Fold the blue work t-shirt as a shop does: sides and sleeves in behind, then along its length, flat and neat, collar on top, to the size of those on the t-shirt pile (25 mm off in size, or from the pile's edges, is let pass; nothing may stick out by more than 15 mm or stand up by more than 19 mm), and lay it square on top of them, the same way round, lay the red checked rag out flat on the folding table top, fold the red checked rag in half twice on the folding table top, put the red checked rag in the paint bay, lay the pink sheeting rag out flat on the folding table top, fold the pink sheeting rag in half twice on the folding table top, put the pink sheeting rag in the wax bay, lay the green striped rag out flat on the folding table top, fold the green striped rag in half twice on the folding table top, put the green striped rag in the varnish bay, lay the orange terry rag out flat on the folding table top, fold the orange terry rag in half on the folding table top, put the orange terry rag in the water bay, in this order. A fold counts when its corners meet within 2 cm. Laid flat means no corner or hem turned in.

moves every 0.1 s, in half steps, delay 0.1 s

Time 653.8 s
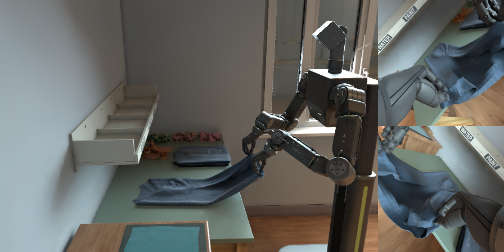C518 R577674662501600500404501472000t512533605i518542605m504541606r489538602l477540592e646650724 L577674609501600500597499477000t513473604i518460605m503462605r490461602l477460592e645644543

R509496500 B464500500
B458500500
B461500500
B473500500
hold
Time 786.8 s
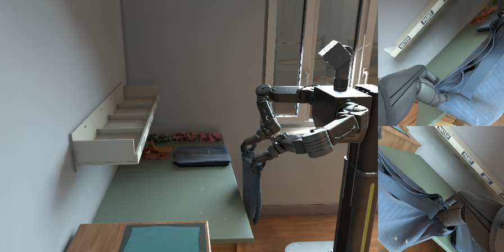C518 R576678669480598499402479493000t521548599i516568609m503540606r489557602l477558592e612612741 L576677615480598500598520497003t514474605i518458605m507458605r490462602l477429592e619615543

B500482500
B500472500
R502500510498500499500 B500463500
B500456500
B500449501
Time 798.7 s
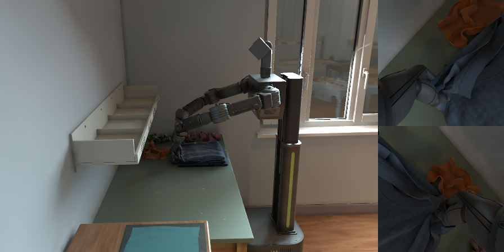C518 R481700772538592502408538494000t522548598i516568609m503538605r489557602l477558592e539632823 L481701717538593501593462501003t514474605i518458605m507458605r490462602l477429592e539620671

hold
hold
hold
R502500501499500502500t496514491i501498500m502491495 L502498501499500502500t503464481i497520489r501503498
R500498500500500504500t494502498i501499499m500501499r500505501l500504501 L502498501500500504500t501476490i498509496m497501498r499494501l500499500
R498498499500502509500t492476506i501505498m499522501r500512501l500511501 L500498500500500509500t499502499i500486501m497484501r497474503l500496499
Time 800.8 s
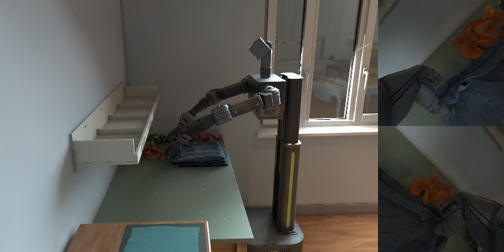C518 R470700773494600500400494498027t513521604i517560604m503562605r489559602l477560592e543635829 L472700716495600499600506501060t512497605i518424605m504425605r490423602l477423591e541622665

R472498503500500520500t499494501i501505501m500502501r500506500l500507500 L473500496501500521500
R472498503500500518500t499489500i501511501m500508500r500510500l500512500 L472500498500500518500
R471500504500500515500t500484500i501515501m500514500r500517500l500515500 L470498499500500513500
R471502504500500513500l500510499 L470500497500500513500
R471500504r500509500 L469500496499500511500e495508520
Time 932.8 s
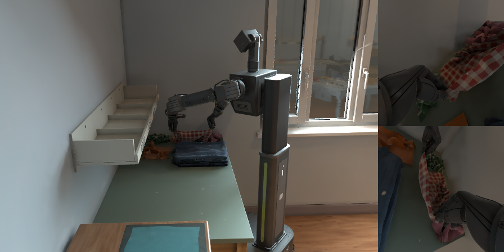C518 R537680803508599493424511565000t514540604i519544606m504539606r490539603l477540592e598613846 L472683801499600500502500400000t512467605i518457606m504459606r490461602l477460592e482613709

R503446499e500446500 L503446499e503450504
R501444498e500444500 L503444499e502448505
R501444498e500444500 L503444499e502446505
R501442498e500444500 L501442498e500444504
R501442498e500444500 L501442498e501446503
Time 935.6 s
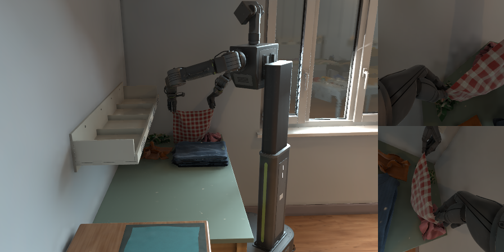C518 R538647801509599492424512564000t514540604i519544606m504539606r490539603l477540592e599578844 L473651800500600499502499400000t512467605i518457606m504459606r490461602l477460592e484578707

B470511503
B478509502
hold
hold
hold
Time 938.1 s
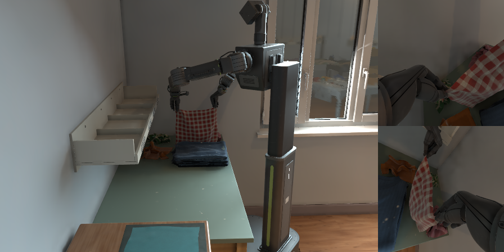C518 R541640792503600497419504558000t514540604i519544606m504539606r490539603l477540592e601570837 L478643788499600504507504400000t512467605i518457606m504458606r490461602l477460592e487574693

R483428499513474519500e493424506 L500418467517482501500
R479426497513474519500e500436504 L502420459517480501500
R475432497513476519500 L502428448517476501500
R470436499512476521500 L502434439517472501500
R466444502510478520500 L501442432516470503500
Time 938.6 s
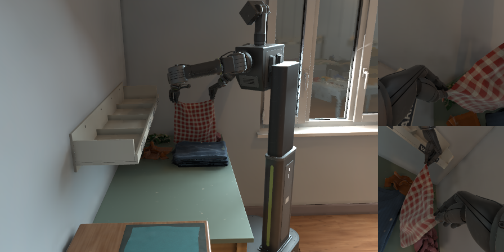C518 R535625792487599506410486541000t514540604i519544606m503539606r490539603l477540592e601557838 L477626778496599516524517405000t512467605i518457606m504459606r490461602l477460592e486569677

R464448501509480519500 L501446428514470502500
R467456500508482517500 L500452425514472504500
R467462500506484516500 L500458420512472503500
R467468500505486513500 L500464419511472505500
R467474500505488513500 L500470414511472505500
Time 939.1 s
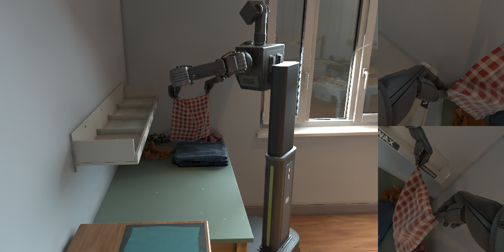C518 R528617792476597508408475529000t514540604i519544606m503539606r490539603l477540592e602553839 L476617764489597523541526413000t512467605i518457606m504459606r490461602l477460592e490569658

R467478500503490512500 L503476413508472506500
R469482501504490511500 L503480413508472506500
R471484502502492510500 L505486418506474505500
R474488499501494507500 L504490429505478503500
R480492500499496506500 L504494444504484502500
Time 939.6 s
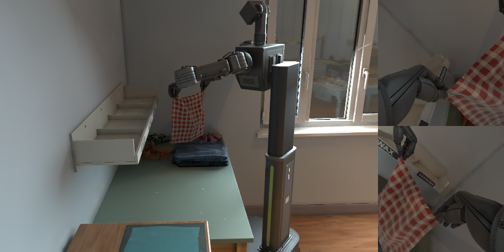C518 R521614792469595509408468523000t514540604i519544606m504539606r490539603l477540592e601553838 L476613747481595526556533424000t512467605i518457606m504459606r490461602l477460592e497567643

R485496500500498504500 L503496461502488501500
L502498477
hold
R502498501
hold
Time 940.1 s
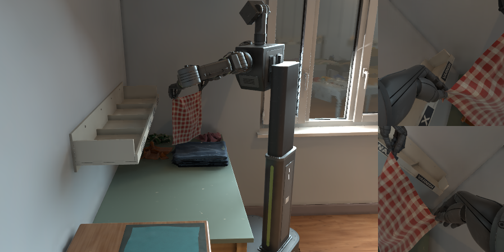C518 R518613792467594508408466522000t514540604i519544606m504539606r490539603l477540592e600553838 L476613742479594526559533427000t512467605i518457606m504459606r490461602l477460592e500565638

hold
hold
hold
R504500500 L504500502
hold
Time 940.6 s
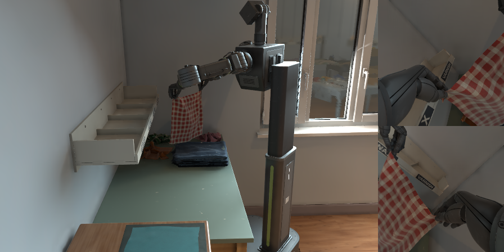C518 R518613792467594508408466522000t513540604i519544606m504539606r490539603l477540592e600553838 L476613742479594526559533427000t512467605i518457606m504459606r490461602l477460592e500565638

hold
hold
R504498500
hold
hold
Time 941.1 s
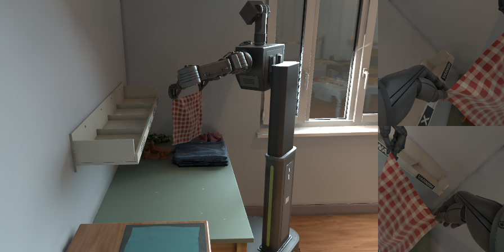C518 R519613792467594508408466522000t513540604i519544606m504539606r490539603l477540592e601553838 L476613742479594526559533427000t512467605i518457606m504459606r490461602l477460592e500565639

hold
hold
hold
hold
hold
R501494503501500503500 L502494501501500503500
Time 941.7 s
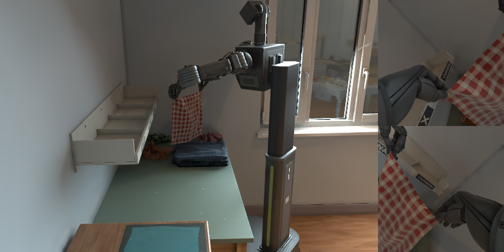C518 R519613792467594508408466522000t513540604i519544606m504539606r490539603l477540592e601553838 L476613742479594526559533427000t512467605i518457606m504459606r490461602l477460592e500565639

R500490504 L498488504503500504500
R497482507502500505500 L497482507505498504500
R494474508501500507500 L494476508506498505500
R492470512502500510500 L491472509506500505500
R491468514502500510500 L491470509506500505500
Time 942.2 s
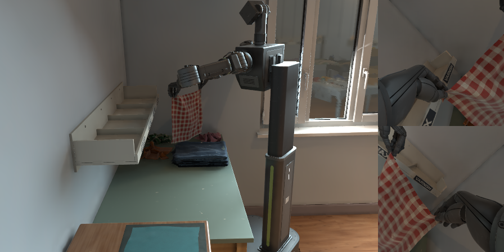C518 R517609794463593509410462521000t513540604i519544606m504539606r490539603l477540592e602552838 L475609744476593529559538428000t512467605i518457606m504459606r490461602l477460592e500565639

R492472512 L492474507506500505500
R494480508502500505500 L495480506
R498488504 L498488504503500504500
hold
R503498499499500502500
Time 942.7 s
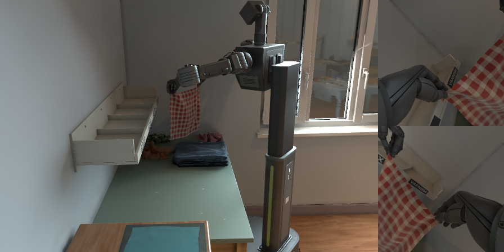C518 R515606795461591510411459521000t513540604i519544606m504539606r490539603l477540592e603551839 L473606745474591531558541429000t512467605i518457606m504459605r490461602l477460592e499565639

R503498499
L503498499
hold
hold
hold
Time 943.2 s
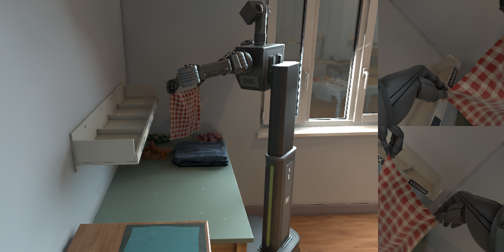C518 R515606795460591510411459521000t513540604i519544606m504539606r490539603l477540592e603552839 L473606745474591531558541429000t512467605i518457606m504459605r490461602l477460592e499565639

B499502502
B497508509
B493517520
B488526531
B484535540
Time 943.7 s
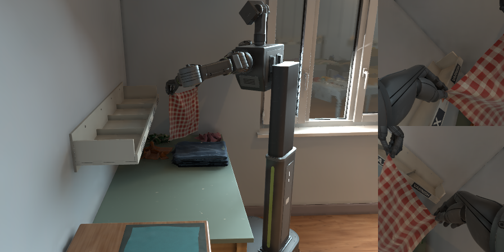C518 R510606786460591507410459517000t514540605i519544606m504539606r490539603l477540592e595552832 L470606732472591529561541432000t512467605i518457606m504459605r490461602l477460592e502564626

B481542548
B478548556
Lm500511494 B475553562
B473556567
B471558570
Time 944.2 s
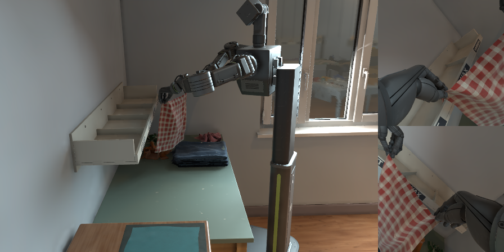C518 R491606734459591499409459498000t514540604i519544606m503539606r490539603l477540592e565552798 L464606674467591523574541447000t512467605i518457606m504459605r490461602l477460592e517564578

R505498498 B471560571
B471560571
B472558569
B474554565
B477550559
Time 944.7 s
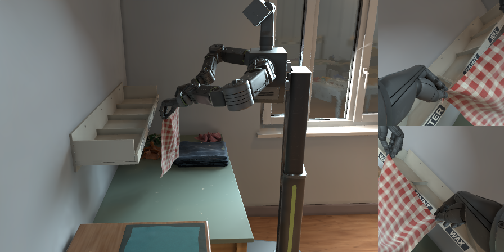C518 R485606663461591488413459472000t514540604i519544606m503539606r490539603l477540592e540552751 L475606598461591514586541469000t512467605i518457606m503460605r490461602l477460592e549565526

B479545552
B482538544
B486530535
B491521525
B495513515
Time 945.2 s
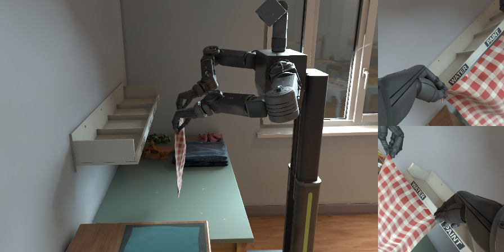C518 R490606629463591483418459461000t514540604i519544606m503539606r490539603l477540592e531552721 L488606563460591509589541481000t512466605i518457606m503460605r490461602l477460592e573565499

hold
hold
hold
hold
hold
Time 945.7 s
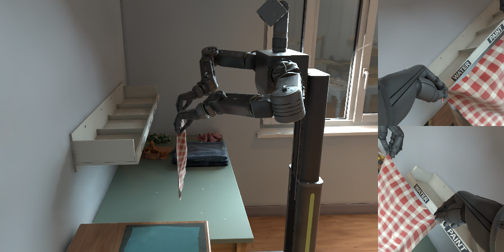C518 R489606630463591482418459461000t514540604i519544606m503539606r490539603l477540592e530552718 L488606564460591508589541481000t512466605i518457606m503460605r490461602l477460592e575565498

hold
hold
L501498503
hold
hold
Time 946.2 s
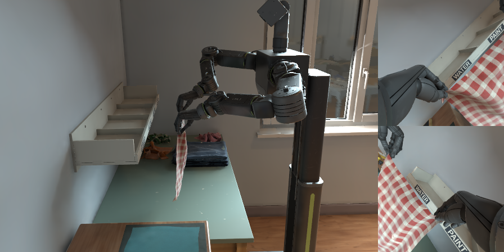C518 R489606629463591483418459461000t514540604i519544606m503539606r490539603l477540592e530552718 L488606563460591508589541481000t512466605i518457606m503460605r490461602l477460592e575565497

hold
hold
hold
hold
hold
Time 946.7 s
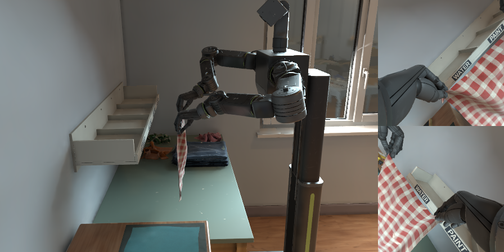C518 R489606629463591483418459461000t514540604i519544606m503539606r490539603l477540592e530552718 L488606563460591508589541481000t512466605i518457606m503460605r490461602l477460592e575565497

hold
hold
hold
hold
hold
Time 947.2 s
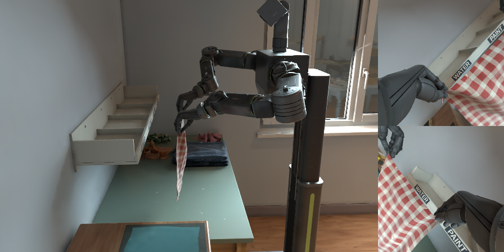C518 R489606629463591483418459461000t514540604i519544606m503539606r490539603l477540592e530552718 L488606563460591508589541481000t512466605i518457606m503460605r490461602l477460592e575565497

hold
hold
hold
hold
hold
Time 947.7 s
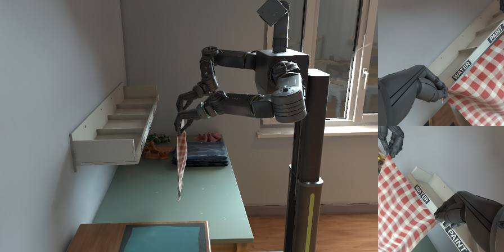C518 R489606629463591483418459461000t514540604i519544606m503539606r490539603l477540592e530552718 L488606563460591508589541481000t512466605i518457606m503460605r490461602l477460592e575565497

hold
hold
hold
hold
hold
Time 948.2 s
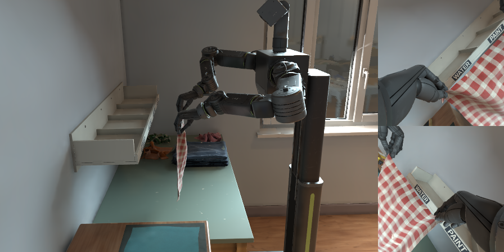C518 R489606629463591483418459461000t514540604i519544606m503539606r490539603l477540592e530552718 L488606563460591508589541481000t512466605i518457606m503460605r490461602l477460592e575565497

hold
hold
hold
hold
hold
hold
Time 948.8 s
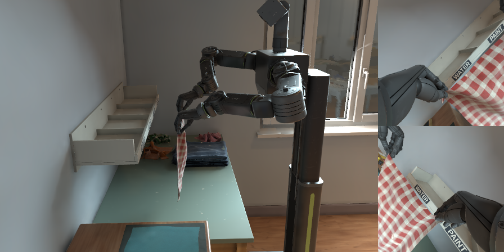C518 R489606629463591483418459461000t514540604i519544606m503539606r490539603l477540592e530552718 L488606563460591508589541481000t512466605i518457606m503460605r490461602l477460592e575565497

hold
hold
hold
R504508502e500510500 L504508502e497510501
R504522502e500524500 L504522502e497524501
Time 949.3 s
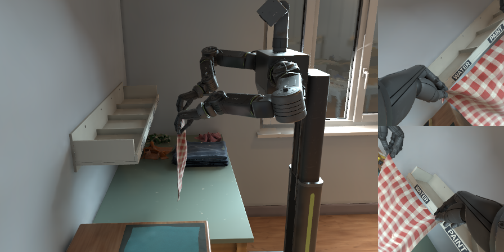C518 R489606629463591483418459461000t514540604i519544606m503539606r490539603l477540592e530552718 L488606563460591508589541481000t512466605i518457606m503460605r490461602l477460592e575565497

R504542502e500542500 L502540501e497544501
R502556501e498558499 L501556503e495556502
R501566503e498566499 L501566503e495562502
R501564503e498564499 L504566502e497560501
R501560503e498560499 L504560502e497558501
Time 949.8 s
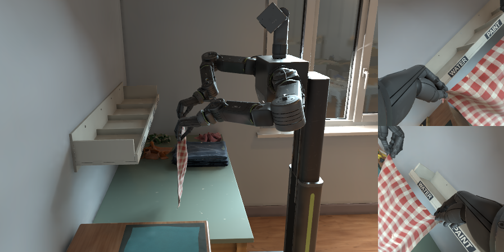C518 R489617629463591483418459461000t514540604i519544606m503539606r490539603l477540592e530563718 L488617563460591508589541481000t512466605i518457606m503460605r490461602l477460592e575575498

R504554502e500556500 L504554502e497556501
R504554502e500556500 L504554502e497558501
R504550502e500554500 L502550501e497558501
R502540501e500544500 L502538501e500550500
hold
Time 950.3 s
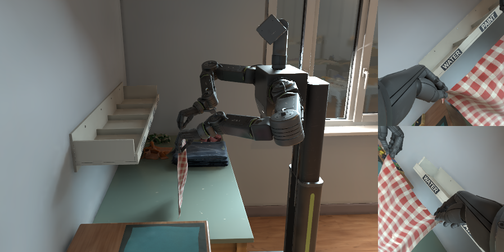C518 R489628629463591483418459461000t514540604i519544606m503539606r490539603l477540592e530574718 L488628563460591508589541481000t512466605i518457606m503460605r490461602l477460592e575587498

hold
hold
hold
hold
hold
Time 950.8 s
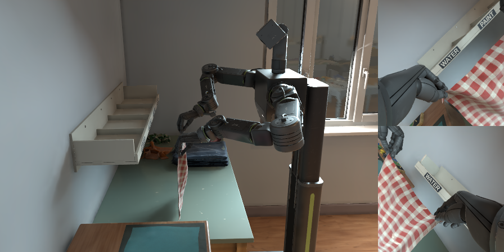C518 R489630629463591483418459461000t514540604i519544606m503539606r490539603l477540592e530575718 L488629563460591508589541481000t512466605i518457606m503460605r490461602l477460592e575588498

hold
L501500503
R497500507 L497500507
R490500513 L490500513
R477500525500502500500 L479500521
R469500534 L469500529500498500500
R456502543 L455502539
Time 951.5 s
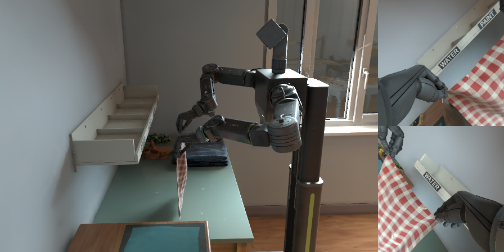C518 R487630631463591483417459461000t514540604i519544606m503539606r490539603l477540592e531575720 L486630565460591508589541481000t512466605i518457606m503460605r490461602l477460592e571590499

R448502551500504500500 L448502546
R441504556 L443500551500498500500
R440502558500504500500e518494522 L442500553
R440502558e516492518 L442498554e426518545
R441500556500504500500e512492512 L440498554499498502500e430514547
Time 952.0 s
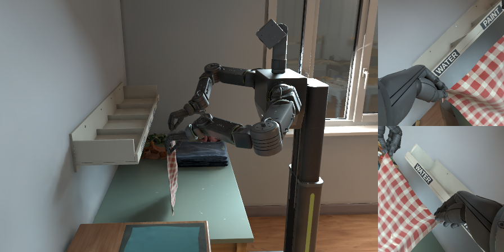C518 R475631641463592484417460462000t514540604i519544606m503539606r490539603l477540592e535575725 L474630574461592507590540483000t512466605i518457606m503460605r490461602l477460592e556596507

R441498556e510494511 L439500551e432508550
R442500557500504500500e507496508 L441502550500496500500
R447498552499504502500e505496504 L445504547
R454498547e505494504 L452502542
R465500537e500500500 L463500531
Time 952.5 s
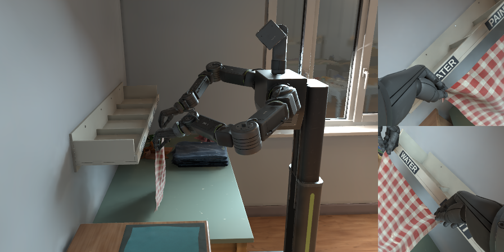C518 R462631653463592484416460465000t514540604i519544606m503539606r490539603l477540592e537573727 L461631584461592507590540484000t512466605i518457606m503460605r490461602l477460592e544597517

R477502525500502500500e500500500 L476498522
R491506514e498506499 L492504512
R506512505 L506514505
R520524500 L519526502
R530536496 L529536500
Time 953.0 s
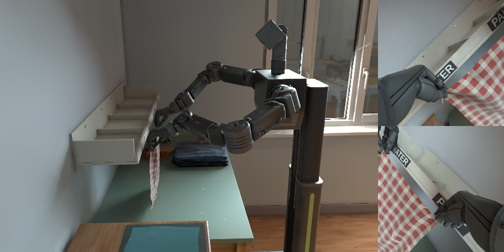C518 R459633657463592485415460465000t514540604i519544606m503539606r490539603l477540592e538575728 L458633588460592507590540484000t512466605i518457606m503460605r490461602l477460592e541599520

R541548497 L539546503
R547556498 L547556502
R554560499 L553560500
R556564498 L555562499
R558564498501500498500e510540507 L556562498501500498500
